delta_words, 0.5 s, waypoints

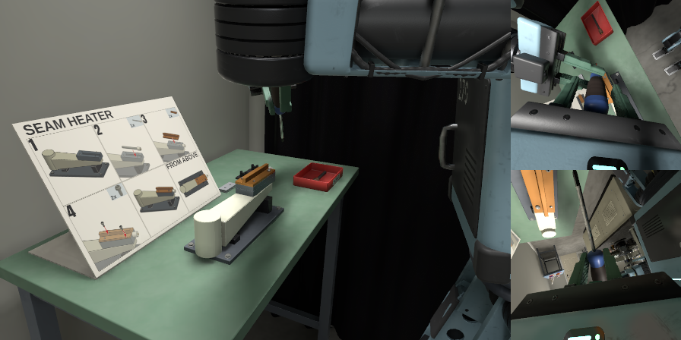R 56 122 779, 17 57 -80, 98 -18 8, 27. L 52 95 757, 9 83 55, 31 50 -81, 60. Base. Camera 1239, 0 33 94, 100 -1 0

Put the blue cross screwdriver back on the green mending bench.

R right 0 close 27 L left 3 up 31 near 21 tipaway 0 B500500500
